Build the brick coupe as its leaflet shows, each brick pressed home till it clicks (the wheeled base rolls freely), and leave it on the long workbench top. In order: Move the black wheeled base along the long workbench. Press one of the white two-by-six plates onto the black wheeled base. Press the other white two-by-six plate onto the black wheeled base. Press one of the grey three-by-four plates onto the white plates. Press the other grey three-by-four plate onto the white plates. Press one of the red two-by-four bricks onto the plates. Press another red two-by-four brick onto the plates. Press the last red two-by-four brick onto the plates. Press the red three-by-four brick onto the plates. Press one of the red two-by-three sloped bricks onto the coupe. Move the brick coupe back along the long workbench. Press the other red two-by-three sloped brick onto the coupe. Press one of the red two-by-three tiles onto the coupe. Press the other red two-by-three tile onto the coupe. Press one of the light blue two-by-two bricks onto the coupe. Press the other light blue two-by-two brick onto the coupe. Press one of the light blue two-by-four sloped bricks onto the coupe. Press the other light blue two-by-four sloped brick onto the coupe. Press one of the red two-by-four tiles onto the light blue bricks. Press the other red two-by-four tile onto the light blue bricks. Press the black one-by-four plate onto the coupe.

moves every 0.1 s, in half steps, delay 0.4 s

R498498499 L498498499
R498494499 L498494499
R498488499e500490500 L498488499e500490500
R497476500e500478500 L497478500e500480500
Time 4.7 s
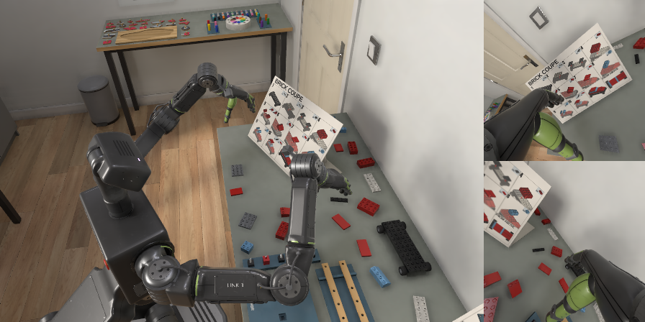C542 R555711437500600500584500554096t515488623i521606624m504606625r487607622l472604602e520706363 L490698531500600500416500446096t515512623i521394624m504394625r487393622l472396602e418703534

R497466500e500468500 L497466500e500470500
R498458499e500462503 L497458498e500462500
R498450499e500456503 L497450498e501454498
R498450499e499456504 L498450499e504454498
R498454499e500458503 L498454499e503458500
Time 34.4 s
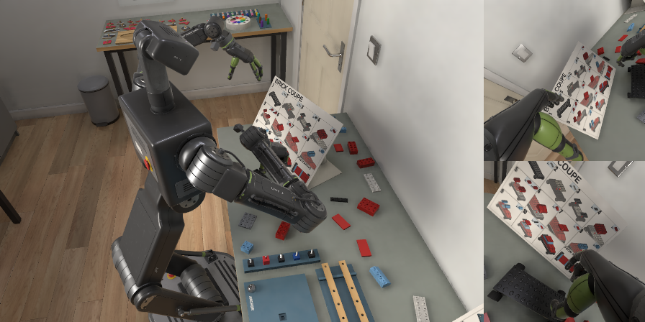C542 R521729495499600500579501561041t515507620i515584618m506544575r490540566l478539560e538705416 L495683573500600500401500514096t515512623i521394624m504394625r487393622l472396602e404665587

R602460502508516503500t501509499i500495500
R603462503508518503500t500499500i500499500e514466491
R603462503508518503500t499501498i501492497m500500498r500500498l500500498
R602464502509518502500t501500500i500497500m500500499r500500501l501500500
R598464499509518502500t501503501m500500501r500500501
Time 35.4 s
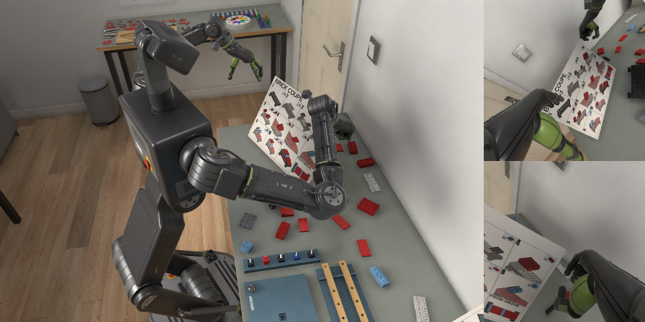C542 R575705498495599509591501542011t518528607i518565608m506543574r490540566l479539560e548686411 L496683573500600500401500514096t515512623i521394624m504394625r487393622l472396602e403665587

R596528500508518499500
R574560498508518499500
R552586497508518499500e492526514
R532602497506514499500
R515606496504508498500
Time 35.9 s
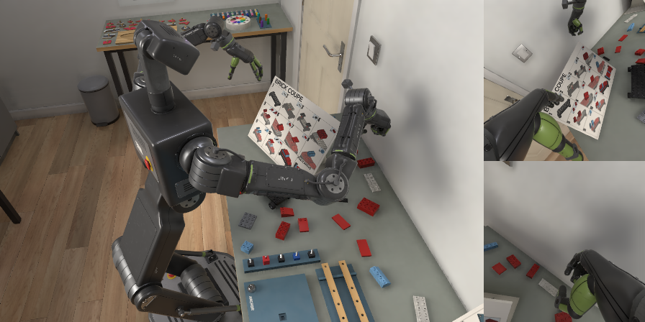C542 R605701499494598518597501526010t517529607i518566607m506543574r490540566l479539560e550680418 L496683573500600500401500514096t515512623i521394624m504394625r487393622l472396602e403665587

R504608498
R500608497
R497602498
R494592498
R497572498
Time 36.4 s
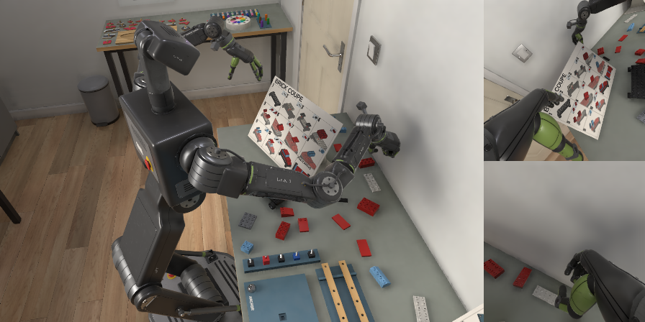C542 R616726499496597524599500514010t517529607i518566607m506543574r490540566l479539560e547687422 L496683573500600500401500514096t515512623i521394624m504394625r487393622l472396602e403665587

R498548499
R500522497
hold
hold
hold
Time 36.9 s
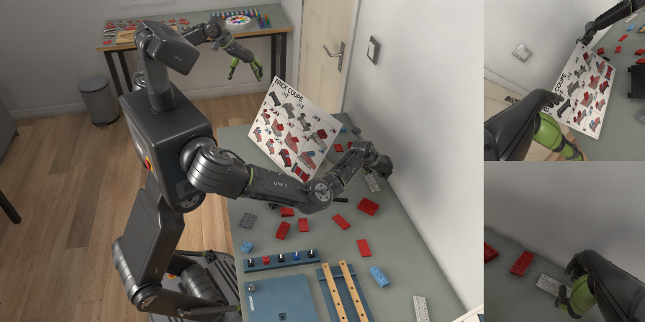C542 R616751499497597524599500514010t517529607i518566607m506543574r490540566l479539560e542697425 L496683573500600500401500514096t515512623i521394624m504394625r487393622l472396602e403665587

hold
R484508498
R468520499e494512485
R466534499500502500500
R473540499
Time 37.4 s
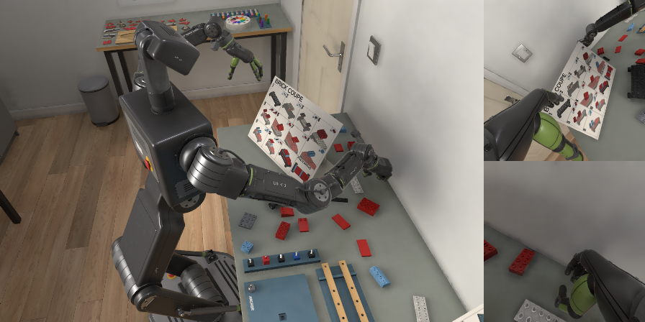C542 R616753499497597524599500514010t517529607i518566607m506543574r490540566l479539560e542698426 L496683573500600500401500514096t515512623i521394624m504394625r487393622l472396602e403665587

R483540500
R496530499
R498516499
hold
hold
